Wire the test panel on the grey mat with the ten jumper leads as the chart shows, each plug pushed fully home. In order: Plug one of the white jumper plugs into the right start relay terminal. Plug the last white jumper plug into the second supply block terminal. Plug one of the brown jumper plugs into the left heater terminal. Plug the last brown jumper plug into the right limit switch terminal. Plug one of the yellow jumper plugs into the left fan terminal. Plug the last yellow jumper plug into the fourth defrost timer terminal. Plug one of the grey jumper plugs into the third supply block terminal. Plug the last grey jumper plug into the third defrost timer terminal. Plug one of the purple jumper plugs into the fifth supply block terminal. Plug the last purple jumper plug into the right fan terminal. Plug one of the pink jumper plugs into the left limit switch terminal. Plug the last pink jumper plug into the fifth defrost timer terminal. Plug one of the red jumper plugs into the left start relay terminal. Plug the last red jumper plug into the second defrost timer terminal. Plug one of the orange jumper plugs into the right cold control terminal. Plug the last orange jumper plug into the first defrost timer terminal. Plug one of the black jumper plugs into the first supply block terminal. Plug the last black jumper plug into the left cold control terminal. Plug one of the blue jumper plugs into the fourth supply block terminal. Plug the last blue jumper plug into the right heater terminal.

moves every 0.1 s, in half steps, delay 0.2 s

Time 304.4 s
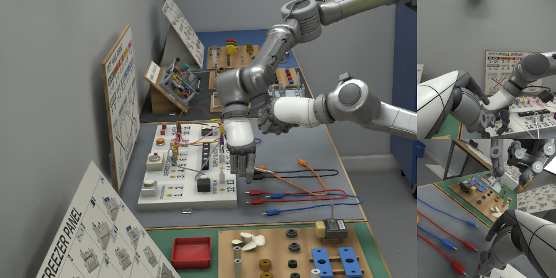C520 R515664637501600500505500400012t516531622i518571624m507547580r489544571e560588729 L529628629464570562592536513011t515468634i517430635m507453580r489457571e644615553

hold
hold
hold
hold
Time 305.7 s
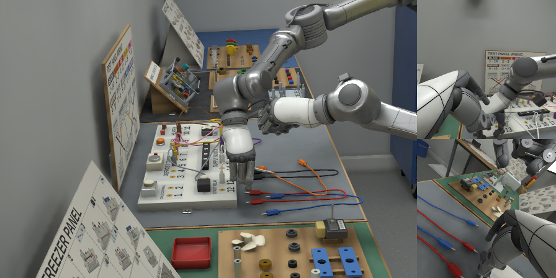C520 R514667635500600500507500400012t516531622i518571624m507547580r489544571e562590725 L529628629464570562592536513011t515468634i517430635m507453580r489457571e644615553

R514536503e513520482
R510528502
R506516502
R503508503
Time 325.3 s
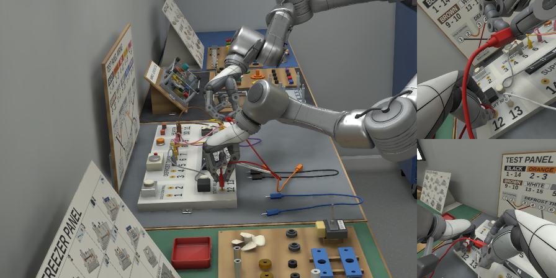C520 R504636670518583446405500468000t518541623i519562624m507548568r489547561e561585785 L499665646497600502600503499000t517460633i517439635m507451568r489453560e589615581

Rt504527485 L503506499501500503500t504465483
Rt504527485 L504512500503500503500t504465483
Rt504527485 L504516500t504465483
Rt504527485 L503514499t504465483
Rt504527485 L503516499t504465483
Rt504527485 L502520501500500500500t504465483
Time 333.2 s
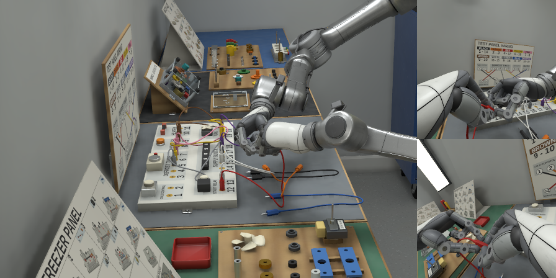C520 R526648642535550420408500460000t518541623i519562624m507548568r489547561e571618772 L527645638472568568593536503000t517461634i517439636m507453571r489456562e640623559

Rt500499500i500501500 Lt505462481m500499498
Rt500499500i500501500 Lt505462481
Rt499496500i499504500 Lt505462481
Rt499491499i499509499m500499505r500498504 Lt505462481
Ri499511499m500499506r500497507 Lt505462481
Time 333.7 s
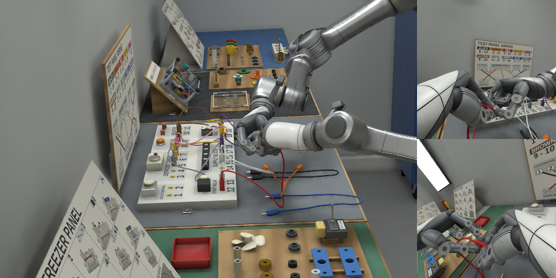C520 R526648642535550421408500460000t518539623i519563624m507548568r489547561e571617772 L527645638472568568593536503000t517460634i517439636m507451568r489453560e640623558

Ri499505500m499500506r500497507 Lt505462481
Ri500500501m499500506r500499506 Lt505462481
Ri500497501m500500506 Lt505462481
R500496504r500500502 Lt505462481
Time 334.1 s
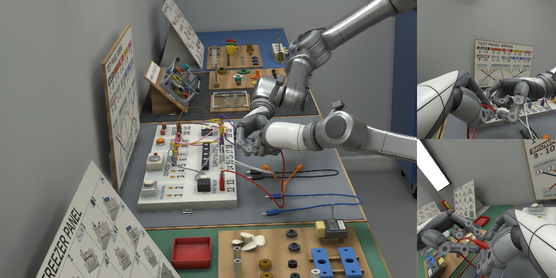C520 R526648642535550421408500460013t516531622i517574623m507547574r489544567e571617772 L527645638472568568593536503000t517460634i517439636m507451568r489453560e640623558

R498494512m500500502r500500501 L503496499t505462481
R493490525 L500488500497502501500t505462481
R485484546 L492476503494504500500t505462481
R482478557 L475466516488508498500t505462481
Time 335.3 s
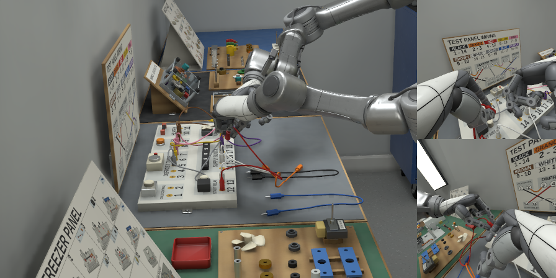C520 R522637664532558425408500460012t516531622i518571624m507547580r489544571e569601792 L502638654489587547593526474000t517460634i517439636m507451568r489453560e598598563

R524466550511500504500 L420518570465514497500t505462481
R525470546509498504500 L420528570465512497500t505462481
R523478541507498503500 L425540568467510498500t505462481
R519490533507498503500 L436548561468510499500t505462481
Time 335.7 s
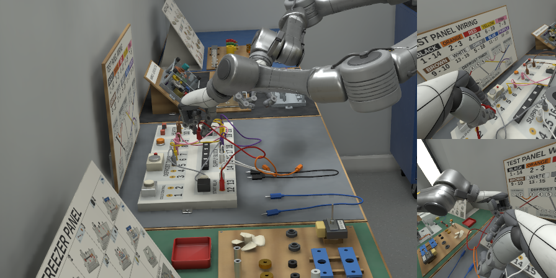C520 R526629676530565430408500461012t516531622i518571624m507547580r489544571e570590803 L484641667497597525590514458000t517460634i517439636m507451568r489453560e573588583

R515502523 L452552546474508501500t505462481
R512508513 L470550529484504502500t505462481
R508512507503500499500 L487544512t505462481
R506512500 L499532504497500503500t505462481
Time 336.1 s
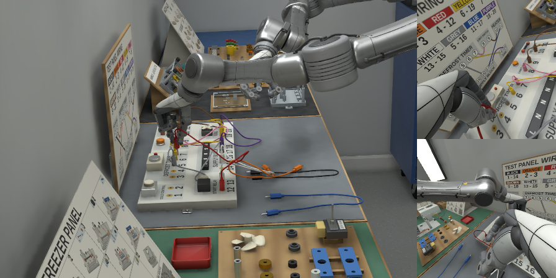C520 R529626683529569433408499460012t516531622i518571624m507547580r489544571e573585809 L470650678501600505586502450000t517460634i517439636m507451568r489453560e560586610

L503518499t505462481
Lt505462481
Lt505462481
Lt505462481
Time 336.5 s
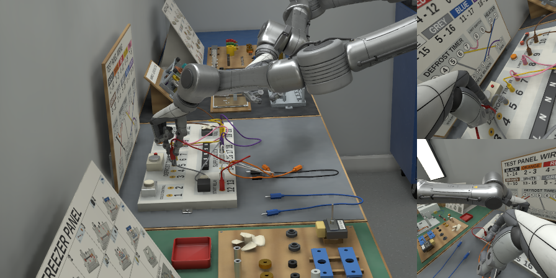C520 R530629684529569434408501460012t516531622i518571624m507547580r489544571e574586810 L467659680500600499586500449000t517460634i517439636m507451568r489453560e559590616

Lt505462481
Lt505462481
R503498497 L505498498t505462481
Lt505462481
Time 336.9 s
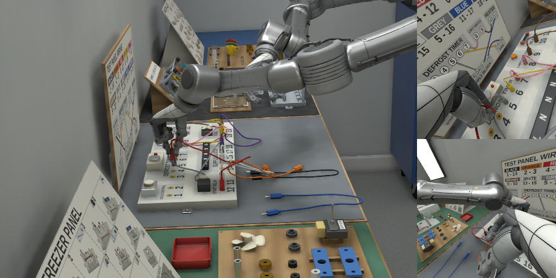C520 R530629685529569434408500460012t516531622i518571624m507547580r489544571e574586810 L467659680500600499586500449000t517460634i517439636m507451568r489453560e559590616

Lt505462481
Lt505462481
Lt505462481
Lt505462481
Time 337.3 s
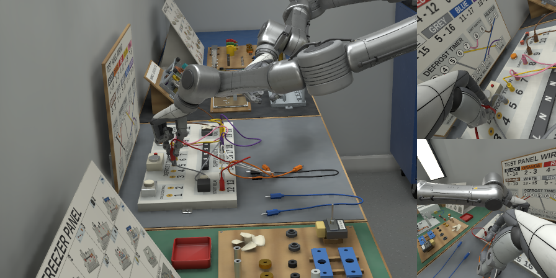C520 R530629684529569434408501460012t516531622i518571624m507547580r489544571e574586810 L467659680500600499586500449000t517460634i517439636m507451568r489453560e559590615

Lt505462481
Lt505462481
Lt505462481
Lt505462481
Lt505462481
Lt505462481
Lt505462481
Lt505462481
Lt505462481
Lt505462481
Lt505462481
Lt505462481
Lt505462481
Lt505462481
Lt505462481
Lt505462481
Lt505462481
Lt505462481
Lt505462481
Lt505462481
Lt505462481
Lt505462481
Lt505462481
Lt505462481
Lt505462481
Lt505462481
Lt505462481
Lt505462481
Lt505462481
Lt505462481
Lt505462481
Lt505462481
Lt505462481
Lt505462481
Lt505462481
Lt505462481
Lt505462481
Lt505462481
Lt505462481
Lt505462481
Lt505462481
Lt505462481
Lt505462481
Lt505462481
Lt505462481
Lt505462481
Lt505462481
Lt505462481
Lt505462481
Lt505462481
Lt505462481
Lt505462481
Lt505462481
Lt505462481
Lt505462481
Lt505462481
Lt505462481
Lt505462481
Lt505462481
Lt505462481
Lt505462481
Lt505462481
Lt505462481
Lt505462481
Lt505462481
Lt505462481
Lt505462481
Lt505462481
Lt505462481
Lt505462481
Lt505462481
Lt505462481
Lt505462481
Lt505462481
Lt505462481
Lt505462481
Lt505462481
Lt505462481
Lt505462481
Lt505462481
Lt505462481
Lt505462481
Lt505462481
Lt505462481
Lt505462481
Lt505462481
Lt505462481
Lt505462481
Lt505462481
Lt505462481
Lt505462481
Lt505462481
Lt505462481
Lt505462481
Lt505462481
Lt505462481
Lt505462481
Lt505462481
Lt505462481
Lt505462481
Lt505462481
Lt505462481
Lt505462481
Lt505462481
Lt505462481
Lt505462481
Lt505462481
Lt505462481
Lt505462481
Lt505462481
Lt505462481
Lt505462481
Lt505462481
Lt505462481
Lt505462481
Lt505462481
Lt505462481
Lt505462481
Lt505462481
Lt505462481
Lt505462481
Lt505462481
Lt505462481
Lt505462481
Lt505462481
Lt505462481
Lt505462481
Lt505462481
Lt505462481
Lt505462481
Lt505462481
Lt505462481
Lt505462481
Lt505462481
Lt505462481
Lt505462481
Lt505462481
Lt505462481
Lt505462481
Lt505462481
Lt505462481
Lt505462481
Lt505462481
Lt505462481
Lt505462481
Lt505462481
Lt505462481
Lt505462481
Lt505462481
Lt505462481
Lt505462481
Lt505462481
Lt505462481
Lt505462481
Lt505462481
Lt505462481
Lt505462481
Lt505462481
Lt505462481
Lt505462481
Lt505462481
Lt505462481
Lt505462481
Lt505462481
Lt505462481
Lt505462481
Lt505462481
Lt505462481
Lt505462481
Lt505462481
Lt505462481
Lt505462481
Lt505462481
Lt505462481
Lt505462481
Lt505462481
Lt505462481
Lt505462481
Lt505462481
Lt505462481
Lt505462481
Lt505462481
Lt505462481
Lt505462481
Lt505462481
Lt505462481
Lt505462481
Lt505462481
Lt505462481
Lt505462481
Lt505462481
L509500505501500498500t505462481
L511502511502500494500t505462481
L510508508t505462481
L506514502t505462481
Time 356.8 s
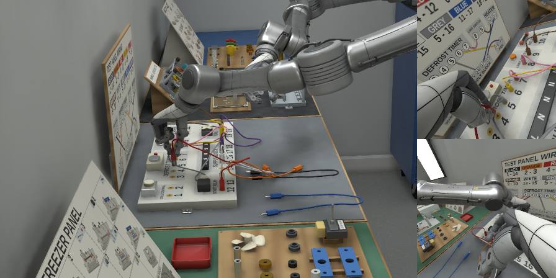C520 R530629684529569434408501460012t516531622i518571624m507547580r489544571e574586810 L468659681501600500586499449000t517460634i517439636m507451568r489453560e559590616

L503514497t505462481
L501508496t505462481
L501504496t505462481
L500502496t505462481
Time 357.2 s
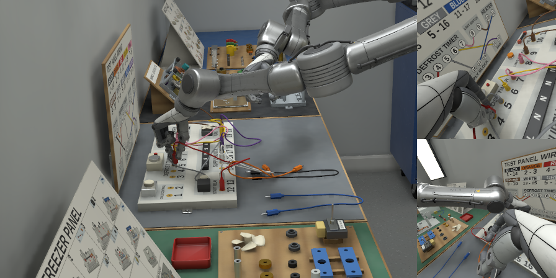C520 R530629684529569434408501460012t516531622i518571624m507547580r489544571e574586810 L468662682502600500586498449000t517460634i517439636m507451568r489453560e559592617

L497498492t505462481
L497496492t505462481
L500498496t505462481
L503500499t505462481
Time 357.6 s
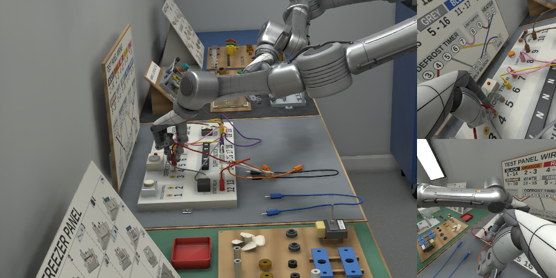C520 R530629684529569434408500460012t516531622i518571624m507547580r489544571e574586810 L467663680502600500586498449000t517460634i517439636m507451568r489453560e559592618

L504502500t505462481
L504506500t505462481
L503506499t505462481
L503506499t505462481
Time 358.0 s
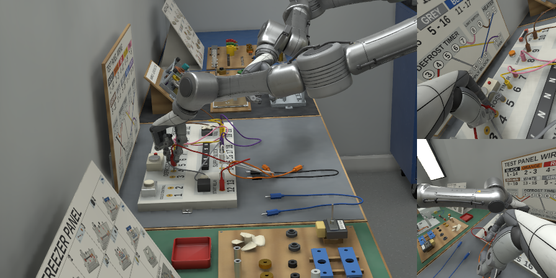C520 R530629684529569434408500460012t516531622i518571624m507547580r489544571e574586810 L467664680502600500586498449000t517460634i517439636m507451568r489453560e559592618

Lt505462481
Lt505462481
Lt505462481
Lt505462481
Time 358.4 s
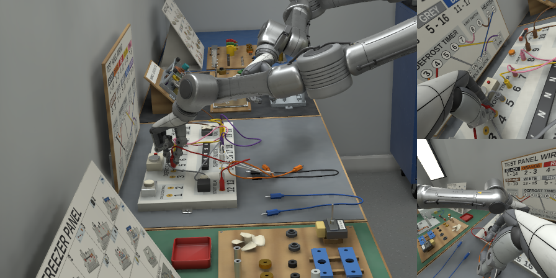C520 R530629684529569434408500460012t516531622i518571624m507547580r489544571e574586810 L467664680502600500586499449000t517460634i517439636m507451568r489453560e559593619

L504502500t505462481
L505508498502500501500t505462481
L506512496504500501500t505462481
L504516495t505462481
R501500498 L503516499t505462481
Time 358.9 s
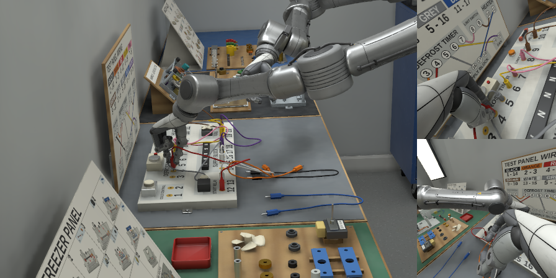C520 R530629684529569434408500460012t516531622i518571624m507547580r489544571e574586810 L467665680501600501586499449000t517460634i517439636m507451568r489453560e560594618

L504518500t505462481
L505518498t505462481
L505518498t505462481
Lt505462481
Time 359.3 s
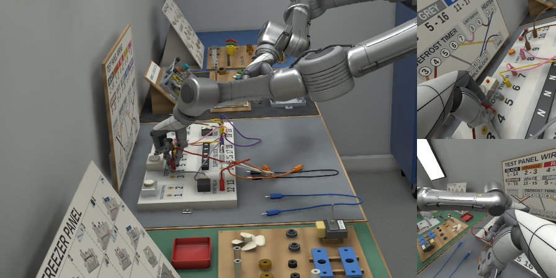C520 R531629684529569434408500460012t516531622i518571624m507547580r489544571e574586809 L467666680501600502586500449000t517460634i517439636m507451568r489453560e560595619

Lt505462481
Lt505462481
Lt505462481
Lt505462481
R503498499 Lt505463482i508537480
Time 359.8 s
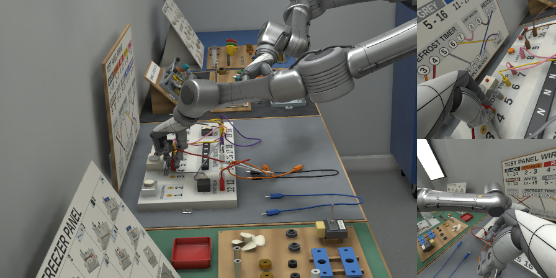C520 R530629684529569434408500460012t516531622i518571624m507547580r489544571e574586809 L467667680501600502586500449000t517460634i517439636m507451568r489453560e560595619

R504492500502496501500 L504504500t503471487i505528486m500500502r500501502
R509488499501492503500 L504498500t501490496i502509496m500500505r501502506
R514498497503482503500 L504496500t499506499i499494499m500503509r501502507
R517508496507472503500 Lt499508500i498492500m500501509r500501506
R515512495507472503500 Lt498509501i498492500r500501506
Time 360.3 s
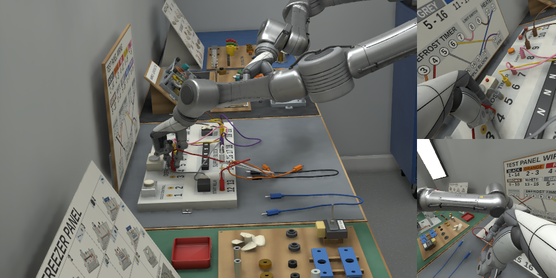C520 R531628684530570435410500457012t516531622i518571624m507547580r489544571e573584810 L467667680501600502586500449000t517461634i518438636m507452570r489455563e560595619

R510510495507476505500 L503494497t499505501i499493501m499500502r500501504e496492509
R513512494505476504500e467390442 Lt500501500i499495500m499500502e496494509
R516514491506476502500e460342399 L504494500
R508514495507476505500 L504490500t500499500m500500501
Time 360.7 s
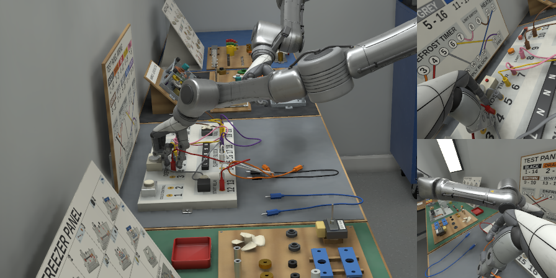C520 R534631684540573445420500441012t516531622i518571624m507547580r489544571e568568805 L467667680501600502586500449012t515470634i516430635m507453579r489457571e560594618

R504516500509468510500 L503478497i499500500
R509520499510460512500 L503466497i500502500
R520530497511454511500e484482397 L504454501
R522532498509452510500e484514425 L508444501500502500500i500502500
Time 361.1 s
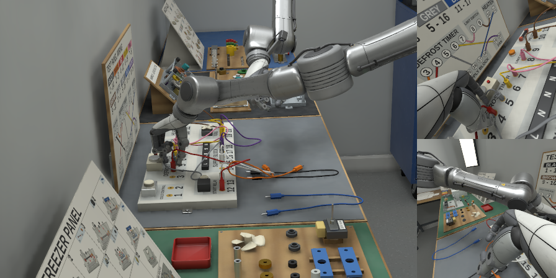C520 R535635683547577457433498425012t516531622i518571624m507547580r489544571e561536779 L467665680501600502586500449012t515469634i516428635m507453580r489457572e560593617

R520532499507452509500e484530442 L519446495504508500500
R520532497506452511500e484540458 L535450486509516499500i500501500
R520532493504452512500e485546462 L556448472514526497500
R518532492502452511500e488548465 L575448462519536496500
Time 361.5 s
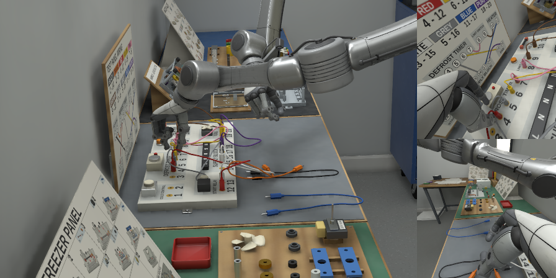C520 R539642684551583480464499407012t516531622i518571624m507547580r489544571e558536763 L468654679501600503585501447011t515469634i516430635m507453580r489457572e560588612

R518532492502454511500e488552470 L585450458521540495500
R519530495499454513500e489556479 L592454456521540491500
R518532498499452513500e491558479 L594458457520542488500
R517532500498452512500e492558476 L595462459520542488500
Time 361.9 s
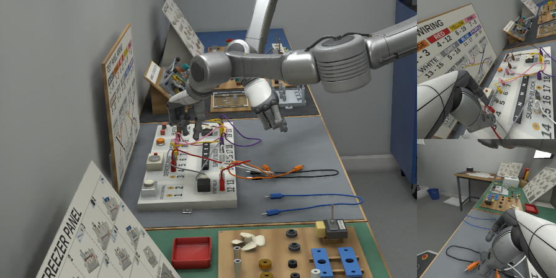C520 R543649683547588500499500400012t516531622i518571624m507547580r489544571e556544756 L483643673504599515570508429011t515469634i516430635m507453580r489457572e566582593

R515530499496454511500e495556481 L596466457520542486500
R518530498496452511500e496556481 L596470456519542484500
R518532498495452513500e496556481 L596476456517540483500
R517532500494454510500e498556478 L590484460513538482500
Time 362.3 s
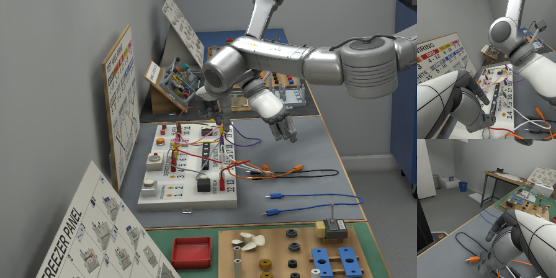C520 R546656683535593513535500406012t516531622i518571624m507547580r489544571e554555753 L504635663517595525546515413011t515469634i516430635m507453580r489457572e576582578

R513528501495460509500 L578494466511532483500
R510526502495466507500 L561504476509526486500
R508522501496478505500 L539512487505516491500
R508520501497488503500 L521516495
